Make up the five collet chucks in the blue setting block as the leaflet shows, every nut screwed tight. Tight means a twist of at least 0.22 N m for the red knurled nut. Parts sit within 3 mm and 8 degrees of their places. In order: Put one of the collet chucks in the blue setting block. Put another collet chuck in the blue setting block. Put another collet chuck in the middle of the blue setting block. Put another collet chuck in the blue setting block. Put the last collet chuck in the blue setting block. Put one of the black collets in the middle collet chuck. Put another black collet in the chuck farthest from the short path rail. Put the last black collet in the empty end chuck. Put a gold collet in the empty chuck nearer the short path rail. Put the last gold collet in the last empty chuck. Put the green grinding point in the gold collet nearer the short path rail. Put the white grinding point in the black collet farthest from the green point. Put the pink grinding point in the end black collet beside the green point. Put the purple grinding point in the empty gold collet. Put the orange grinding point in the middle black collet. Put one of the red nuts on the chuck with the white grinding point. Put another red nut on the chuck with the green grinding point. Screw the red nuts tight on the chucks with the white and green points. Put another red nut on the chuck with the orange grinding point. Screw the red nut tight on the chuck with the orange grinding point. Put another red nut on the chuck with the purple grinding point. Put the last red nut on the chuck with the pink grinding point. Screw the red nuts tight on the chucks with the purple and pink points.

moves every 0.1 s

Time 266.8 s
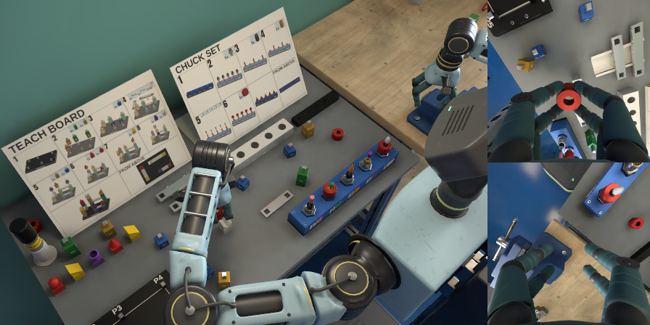C555 R630734466500600500402500520044t518470631i519530631m481530631r481470631e696690428 L486741383499600500463500593012t519514630i519486630m481486630r481514630e478696306

L563498527500471499500
L563498527500471499500e497496545
L563498528500471499500e500493550
L563498528500471499500
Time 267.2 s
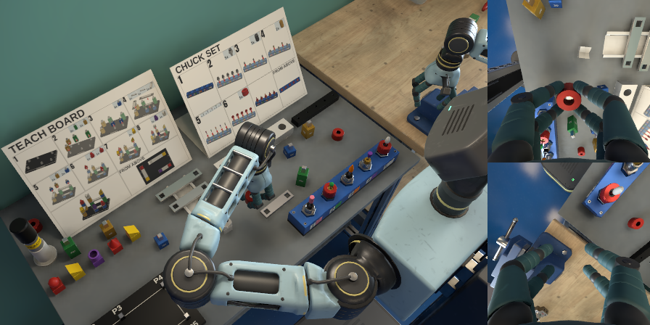C555 R630734466500600500402500520044t518470631i519530631m481530631r481470631e696690428 L508740393499600500433500574012t519514630i519486630m481486630r481514630e477695322

L563498527500471499500
L563498527501471499500
L563498527501472499500
L563498527501473499500
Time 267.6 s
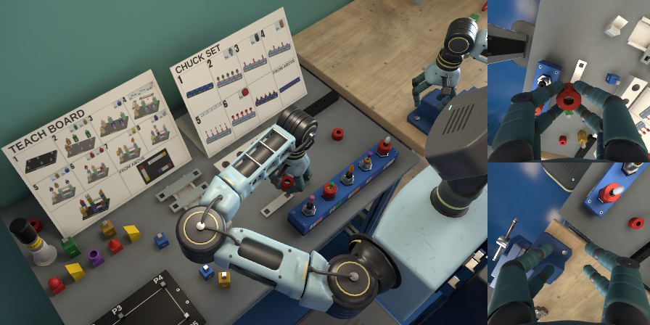C555 R630734466500600500402500520044t518470631i519530631m481530631r481470631e696690428 L530739403499600500411499546012t519514630i519486630m481486630r481514630e481692342

L563498527500474499500
L563498527500475499500
L562498527501477499500
L562498526501479499500
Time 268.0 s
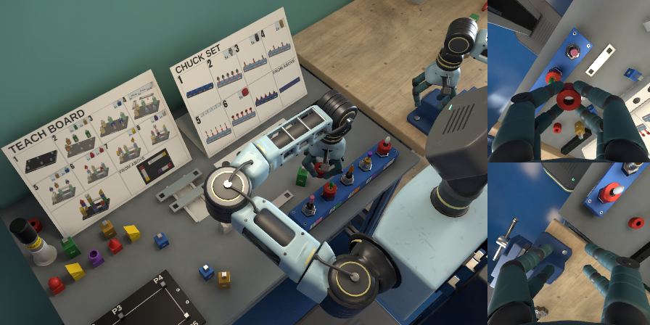C555 R630734466500600500402500520044t518470631i519530631m481530631r481470631e696690428 L552739413499600499402499518012t519514630i519486630m481486630r481514630e492690362

L560500525501481499500
L556503523501484499500
L544507518501488499500
L530510512502492499500
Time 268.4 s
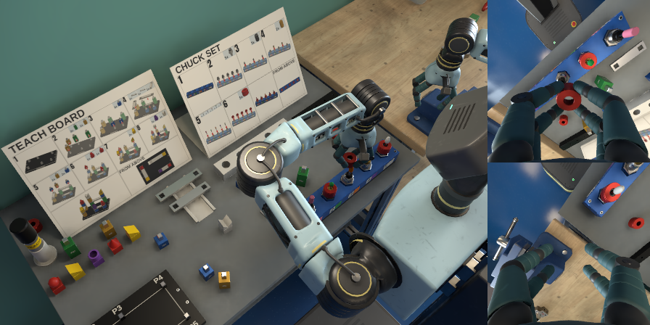C555 R630734466500600500402500520044t518470631i519530631m481530631r481470631e696690428 L571740421499600499400499500012t519514630i519486630m481486630r481514630e507689376

L515508505
L506505501501498499500
Lt499495499i501509497m501508497r501492498
Lt499497499i501507498m501506498r501494498
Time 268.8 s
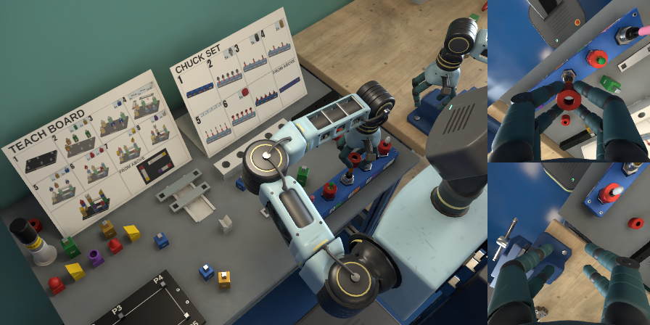C555 R630734466500600500402500519044t518470631i519530631m481530631r481470631e696690428 L573742422500600500400500497012t519514630i519486630m481486630r481514630e510690378

Li501507498m501506498r501494498
L500500499501500500500i501507498m501506498r501493498
L501504498m501506498r501493498
L501510497
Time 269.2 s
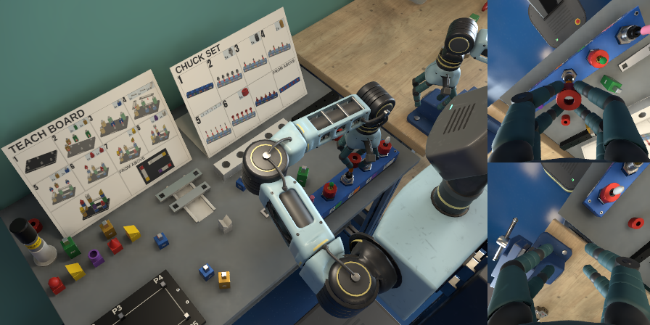C555 R630734466500600500402500520044t518470631i519530631m481530631r481470631e696690428 L573743422500600500400500497013t519514630i519486631m481486630r481514631e510690378

L501518497
L500523497
L500524498
L500522498t499495498i501508496m501507497r501493497
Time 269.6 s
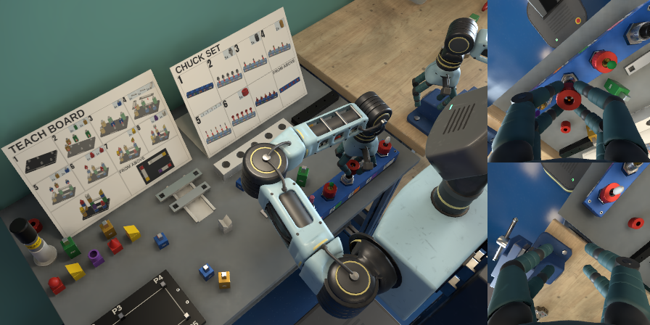C555 R630734466500600500402500520044t518470631i519530631m481530631r481470631e696690428 L573751422500600500400500497013t519514630i519486631m481486630r481514631e510693378

L500520498i501509496m501509497r501491497
L500516498t499494498i501511496m501510496r501490496
L500513499t499496499i501507498m501507498r501494498
L500510499i501507498m501506498r501494498
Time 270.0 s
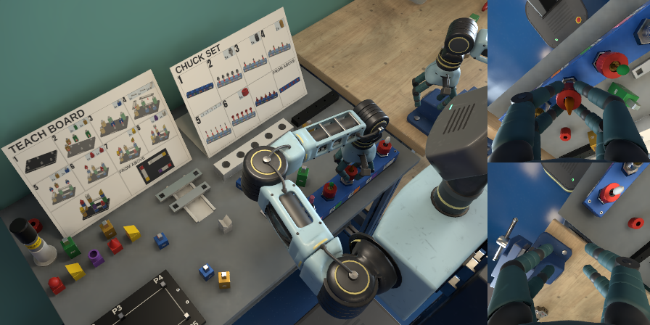C555 R630734466500600500402500520044t518470631i519530631m481530631r481470631e696690428 L573757422500600500400500497012t519514630i519486630m481486630r481514630e510696378

L500507499i501507498m501506498r501494498
L500504498i501507497m501507497r501494497
L500502498i501508497m501507497r501493497
hold
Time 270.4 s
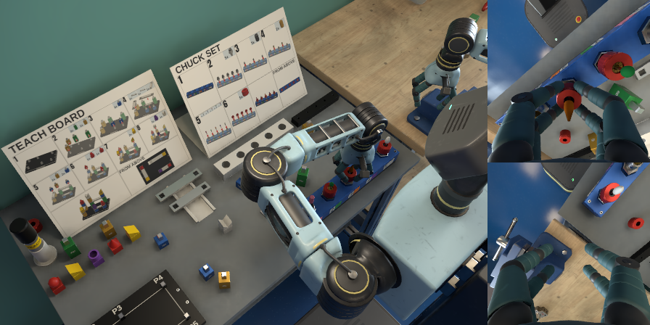C555 R630734466500600500402500520044t518470631i519530631m481530631r481470631e696690428 L573759422500600500400500497012t519515631i519486630m481486630r481515630e510697378

Li501507498m501506498r501493498
hold
hold
L500499498500522500500
L500500498500544500500
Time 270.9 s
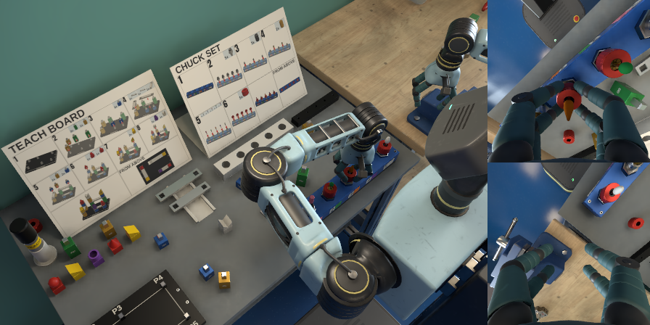C555 R630734466500600500402500520044t518470631i519530631m481530631r481470631e696690428 L573759422500600500401500511013t519514631i519486631m481486630r481515630e510697378

L500500498501560500500i501508496m501507497r501492497
L501500498501564500500t499494498i501509496m501508497r501491497
L501499498501565501500i501510495m501509496r501489496
L500499498500565501500t499493497i501510496m501510496r501489496
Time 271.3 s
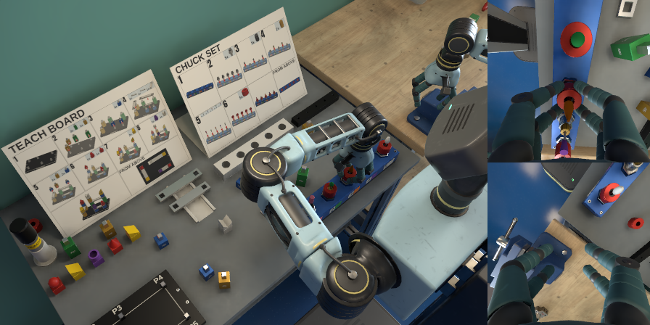C555 R630734466500600500402500520044t518470631i519530631m481530631r481470631e696690428 L573759422500600501437499578012t519514631i519486630m481487630r481515630e510697378

L500499499500565501500i501510496m501509496r501489496
L500499499500564500500i501510496m501509496r501489496
L501499498500564500500i501510496m501509496r501489496
L501499498501564500500
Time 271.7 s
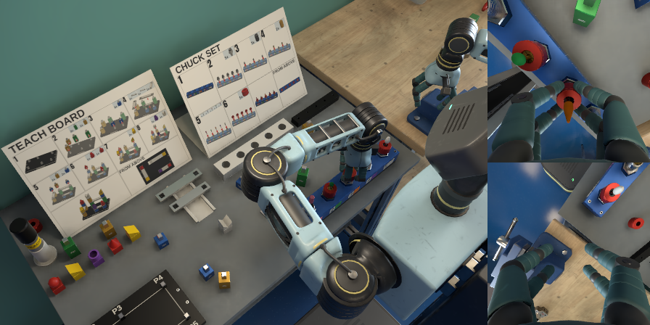C555 R630734466500600500402500520044t518470631i519530631m481530631r481470631e696690428 L573759422500600500511500599012t519514630i519486630m481486630r481514630e510697378

L501499498501565500500
L500499498501565500500
L500499498500565500500
L500499498500565500500
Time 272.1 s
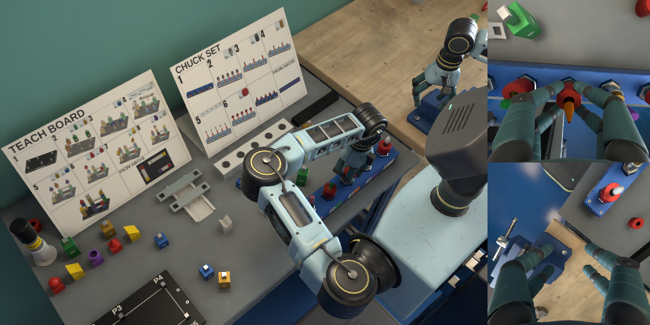C555 R630734466500600500402500520044t518470631i519530631m481530631r481470631e696690428 L573759422500600500579500561012t519514630i519486630m481486630r481514630e510697378

L500499498500564500500
L500499498501564500500
L500499498501564500500
L500499498500565500500
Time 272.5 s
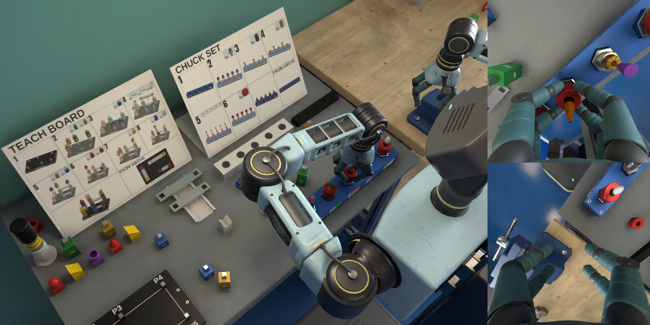C555 R630734466500600500402500520044t518470631i519530631m481530631r481470631e696690428 L573759422500600501599500486012t519514630i519486630m481486630r481514630e510697378

L500499499500565500500
L501499499500565500500
L501499499501565500500
L501499498501564500500
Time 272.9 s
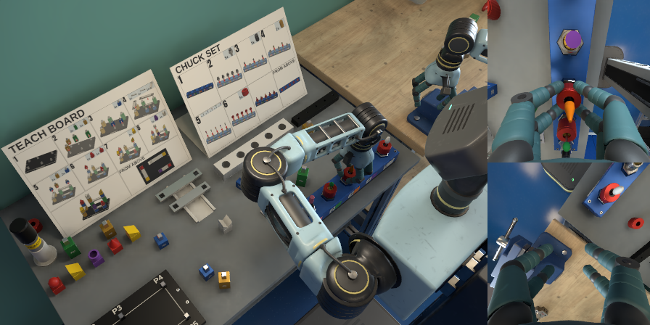C555 R630734466500600500402500520044t518470631i519530631m481530631r481470631e696690428 L573759422500600501559501419012t519514630i519486630m481486630r481514630e510697378

L500499498500564500500
L500499499500564500500
L501499499500565500500
L501499499500565500500
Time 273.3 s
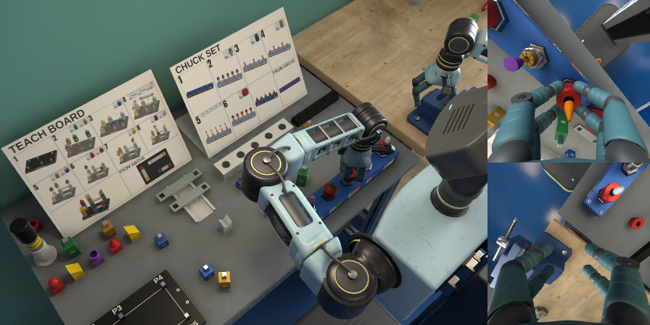C555 R630734466500600500402500520044t518470631i519530631m481530631r481470631e696690428 L573759422500600500483500401012t519514630i519486630m481486630r481514630e510697378

L501499498500565500500
L501499498500561500500
L501499498501542500500
L501499498501521500500
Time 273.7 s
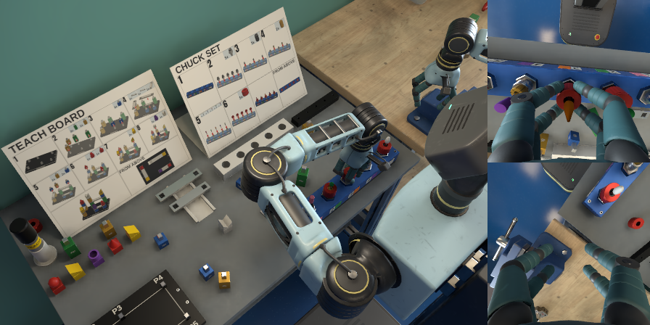C555 R630734466500600500402500520044t518470631i519530631m481530631r481470631e696690428 L573759422500600501427500432012t519514630i519486630m481486630r481514630e510697378

hold
L501499498500501500500
hold
Lt500496499i501508497m501507498r501492497
L500499498500498500500t500498499i500503499m500503499r500497499
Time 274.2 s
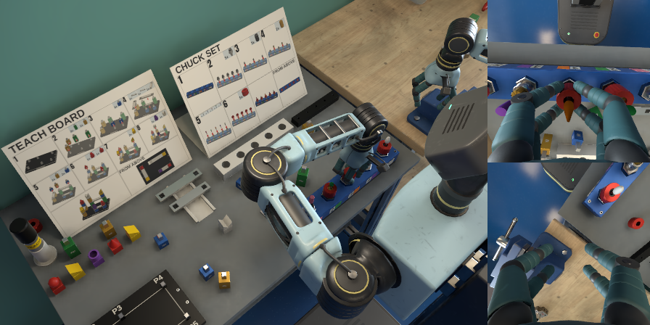C555 R630734466500600500402500520044t518470631i519530631m481530631r481470631e696690428 L573759422500600501425500434012t519514630i519486630m481486630r481514630e510697378

L500499498500493500500t500501500i500499500m500499500r500501500
L500499498500474499500t500503500i500497500m500497500r500503500
R500499498 L500500498500454499500t500504500i500496500m500495500r500504500
L500500498500439499500r500504500
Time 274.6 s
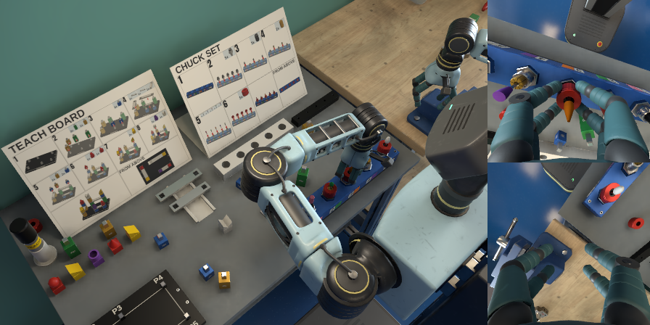C555 R630734466500600500402500520044t518470631i519530631m481530631r481470631e696690428 L573759422500600501453501412019t519518630i519482630m481482630r481518631e510697378

L500500499500434500500t500502500
L500499499500433500500
L500499499500434500500
L500499498500434499500t500501500i500499500r500501500
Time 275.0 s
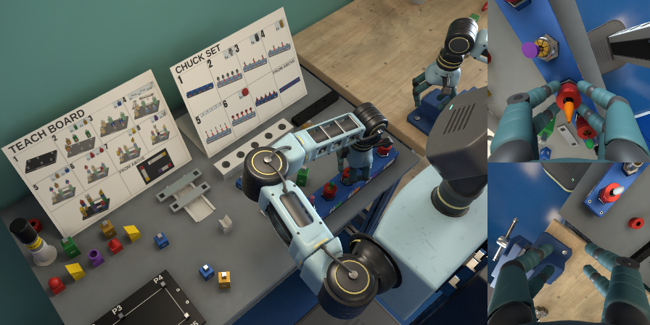C555 R630734466500600500402500520044t518470631i519530631m481530631r481470631e696690428 L573759422500600500533500406022t519519630i519481630m481480630r481519631e510697378

L500500498500433499500t500502500i500498500m500499500r500502500
L500500498500433499500
L500500499500433500500
L500499499500434500500
